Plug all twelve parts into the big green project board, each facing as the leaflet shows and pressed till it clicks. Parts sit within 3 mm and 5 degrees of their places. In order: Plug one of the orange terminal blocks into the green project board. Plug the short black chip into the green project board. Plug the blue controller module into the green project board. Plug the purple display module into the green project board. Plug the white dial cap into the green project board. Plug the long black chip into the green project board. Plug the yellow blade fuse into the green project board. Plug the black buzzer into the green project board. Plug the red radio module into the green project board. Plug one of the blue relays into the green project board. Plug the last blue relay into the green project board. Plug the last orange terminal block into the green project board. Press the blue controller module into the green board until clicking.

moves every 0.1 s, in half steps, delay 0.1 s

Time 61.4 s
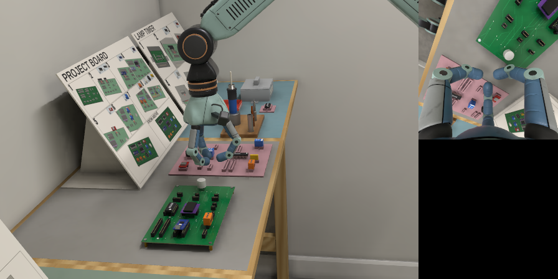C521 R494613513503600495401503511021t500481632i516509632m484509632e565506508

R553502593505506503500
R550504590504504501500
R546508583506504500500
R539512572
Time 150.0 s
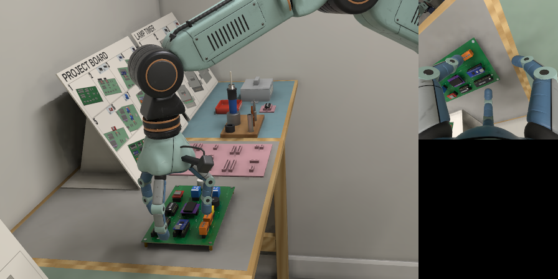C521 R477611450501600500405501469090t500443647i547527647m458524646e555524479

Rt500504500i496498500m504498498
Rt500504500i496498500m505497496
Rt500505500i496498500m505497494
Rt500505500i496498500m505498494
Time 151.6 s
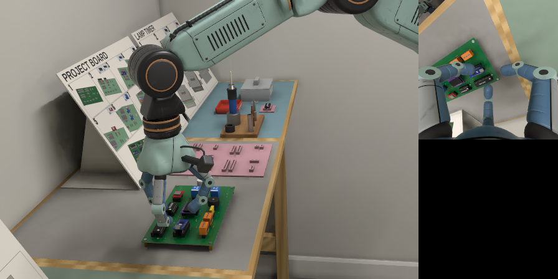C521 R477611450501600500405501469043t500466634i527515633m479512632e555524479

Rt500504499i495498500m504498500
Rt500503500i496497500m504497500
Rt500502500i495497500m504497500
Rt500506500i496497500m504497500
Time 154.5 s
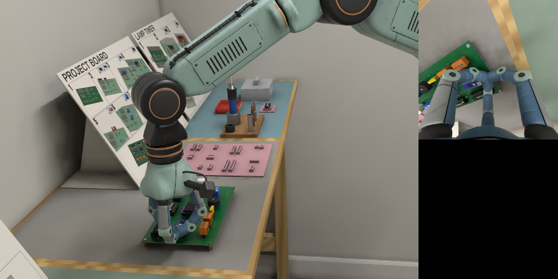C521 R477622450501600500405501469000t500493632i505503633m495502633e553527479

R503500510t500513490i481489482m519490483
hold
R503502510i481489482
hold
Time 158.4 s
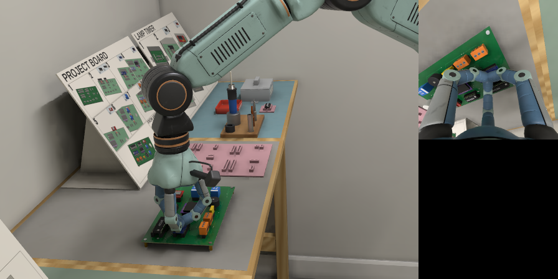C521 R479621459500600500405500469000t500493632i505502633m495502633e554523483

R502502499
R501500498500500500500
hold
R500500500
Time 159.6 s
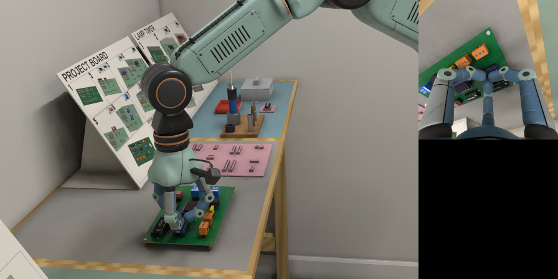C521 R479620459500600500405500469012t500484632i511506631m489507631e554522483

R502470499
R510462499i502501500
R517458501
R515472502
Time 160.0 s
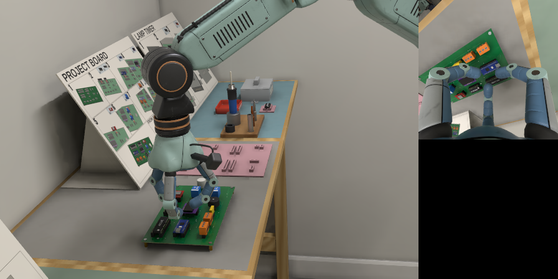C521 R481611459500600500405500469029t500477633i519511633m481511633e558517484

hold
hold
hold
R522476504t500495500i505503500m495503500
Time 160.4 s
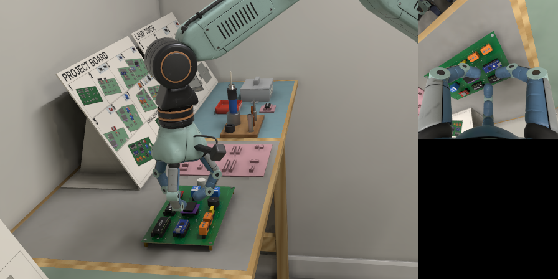C521 R482610459500600500405500469029t500477633i520511633m481511633e559516484

R544452509t500489503i515509509m485509509
R551440511t500481512i523513514m477513514
R549442511t500468513i527516511m473516511
R548440509t500465509i529517506m471517506
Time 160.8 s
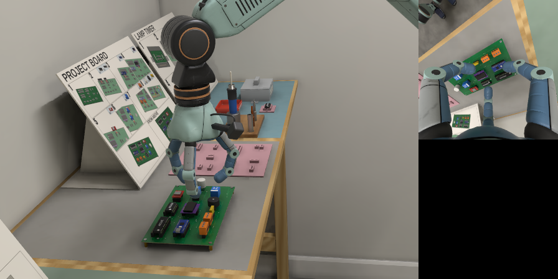C521 R490600461500600500405499469065t500462641i537521644m463521644e566507487

R546444508t500468503i526515501m474515501
R530462504t500478500i518510500m482510500
R515484502
R504496499
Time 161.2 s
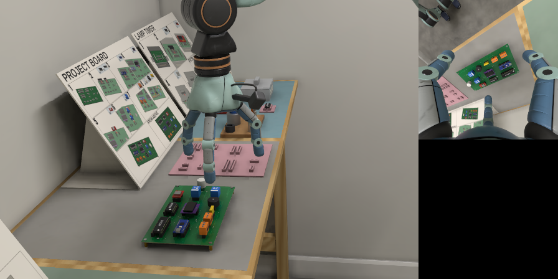C521 R498590462500600500405500469135t500425647i565538647m435538647e575498489

Ri501501500
hold
hold
hold
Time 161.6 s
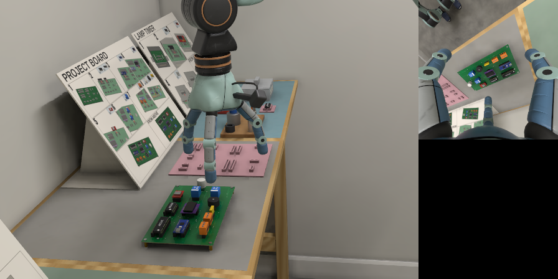C521 R499590462500600500405500469140t500422647i567539647m433539647e576498489

hold
hold
hold
hold
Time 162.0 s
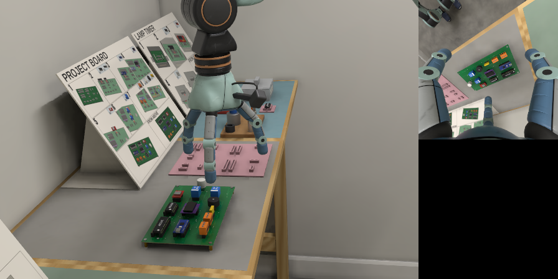C521 R499590462500600500405500469140t500422647i567539647m433539647e576498489

hold
hold
hold
hold
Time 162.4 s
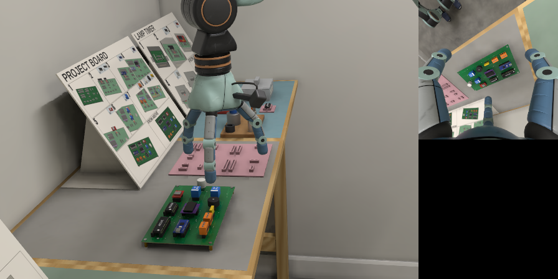C521 R499590462500600500405500469140t500422647i567539647m433539647e576498489

done
